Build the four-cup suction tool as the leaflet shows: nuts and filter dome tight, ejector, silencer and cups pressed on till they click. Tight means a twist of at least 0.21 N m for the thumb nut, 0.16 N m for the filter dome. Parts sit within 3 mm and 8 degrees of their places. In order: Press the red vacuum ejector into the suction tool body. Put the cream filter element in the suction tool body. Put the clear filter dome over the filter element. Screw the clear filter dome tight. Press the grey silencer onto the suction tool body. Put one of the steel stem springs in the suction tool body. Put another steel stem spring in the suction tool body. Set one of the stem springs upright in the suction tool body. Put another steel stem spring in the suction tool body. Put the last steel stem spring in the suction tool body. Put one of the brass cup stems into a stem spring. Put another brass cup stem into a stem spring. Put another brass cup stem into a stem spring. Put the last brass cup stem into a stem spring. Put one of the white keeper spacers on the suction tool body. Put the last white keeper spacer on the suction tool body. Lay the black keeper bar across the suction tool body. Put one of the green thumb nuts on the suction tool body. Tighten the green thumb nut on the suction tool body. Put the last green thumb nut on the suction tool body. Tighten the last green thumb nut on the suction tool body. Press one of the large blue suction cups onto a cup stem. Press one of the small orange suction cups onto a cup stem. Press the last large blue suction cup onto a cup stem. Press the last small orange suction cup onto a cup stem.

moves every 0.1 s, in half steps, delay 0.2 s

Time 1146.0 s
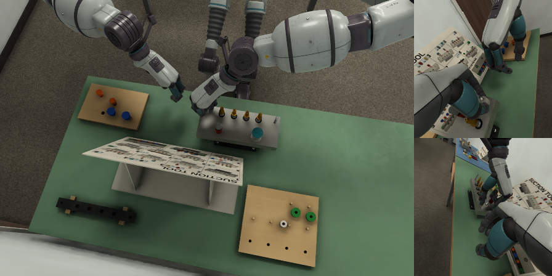C569 R459719384500600500574500432032t521532653i534584655m509585654e350674471 L490720365499600500582501557004t521459653i524425655m509445579e624632385

Lt501496499i501505499
Lt500501500i500501500
Li500499500
Lt500501500
Li500499500
Lt500501500i500499500
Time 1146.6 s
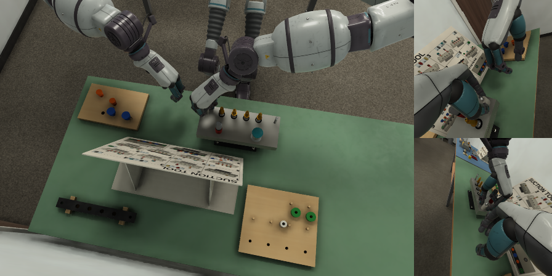C569 R459719384500600500574500432032t521532653i534584655m509585654e350674471 L490720365499600500582501557007t521461653i524423655m509445579e624632385

Lt500505500i499495500m500500501
Lt500508500i499492499m500500502
Lt500505500i499494499m500501509
Lm500501506
Lm500503506
Li500501500m500502505
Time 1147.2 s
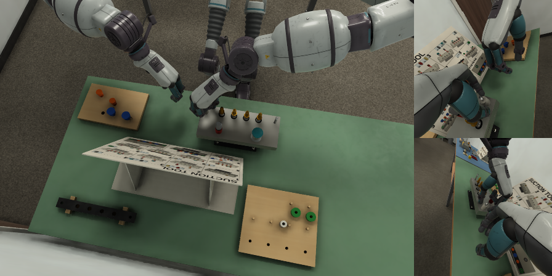C569 R459719384500600500574500432032t521532653i534584655m509585654e350674471 L490720365499600500582501557016t521468653i523416655m509446585e624632385

hold
hold
L502486500m500499502
L502470500
L500458500m500499502
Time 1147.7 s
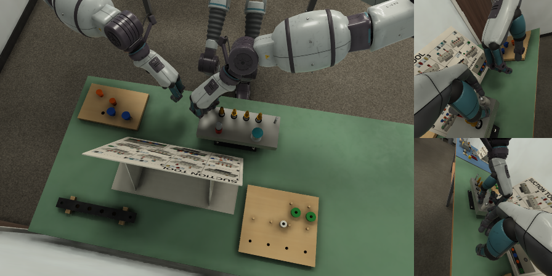C569 R459719384500600500574500432032t521532653i534584655m509585654e350674471 L490719365499600500582501557015t521468653i523416655m509448590e624632385

L500456500m500499502
L501454496e507482513
L505454493m500499501e510486512
L515460483
L529466472500498500500
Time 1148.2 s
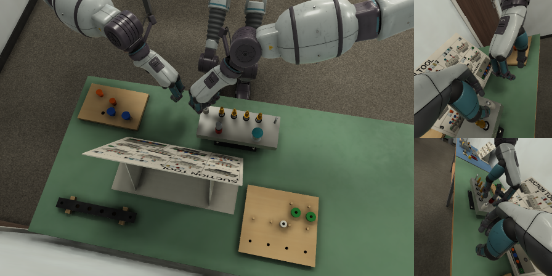C569 R459719384500600500574500432032t521532653i534584655m509585654e350675471 L491708364499600499582501557016t521468653i523417655m509447593e625627388

L549482458502494500500
L563490445500492500500
L570498440500490500500e554524527
L574500439500490500500e552528527
L574500441502492498500e550526525
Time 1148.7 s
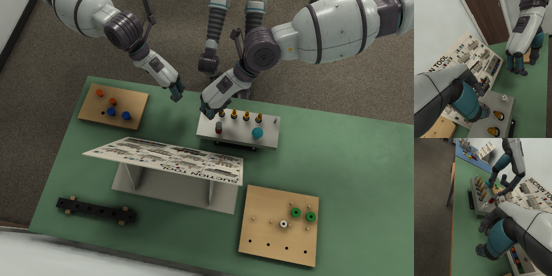C569 R459719384500600500574500432032t521532653i534584655m509585654e350674471 L503703354498600499579502561016t521468653i523417655m509446593e636628394

L574498439500492498500
L572498438500492500500
L571502436500490500500
L571500436500490498500
L572500438500492498500e528522517
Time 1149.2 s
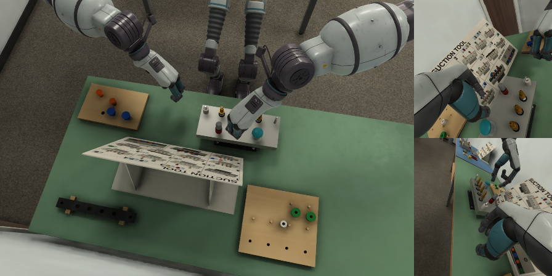C569 R459719384500600500574500432032t521532653i534584655m509585654e350674471 L521703338498600500575501566016t521468653i523417655m509446593e647634401

L572498438500492498500e528524517
L572500440500492500500
L570500438500490500500
L565500435498490500500
L555504427498490498500
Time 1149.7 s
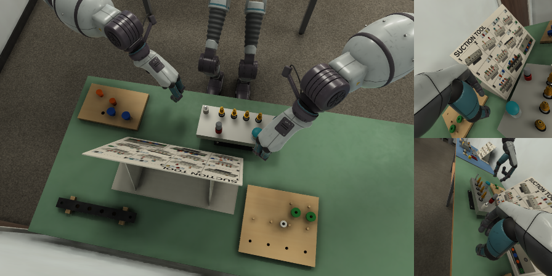C569 R459719384500600500574500432032t521532653i534584655m509585654e350675471 L539703323499600500570501572016t521468653i523417655m509446593e653639405

L542510419500488498500
L522516412500486498500e469504467
L509522409500484498500e460504459
L503522406500484498500e453502456
L503520406498484498500e449502455
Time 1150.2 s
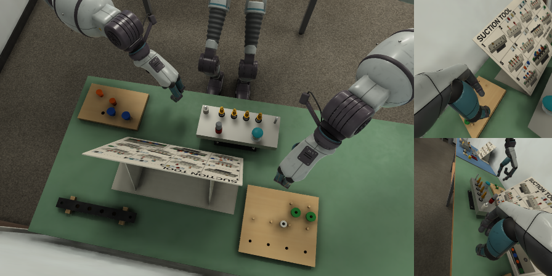C569 R459719384500600500574500432032t521532653i534584655m509585654e350674471 L549706302499600501561500579016t521468653i523417655m509446593e649641400

L503518406498484498500
L501520408498484500500
L501524420498486500500
L503532438498488498500
L502538459
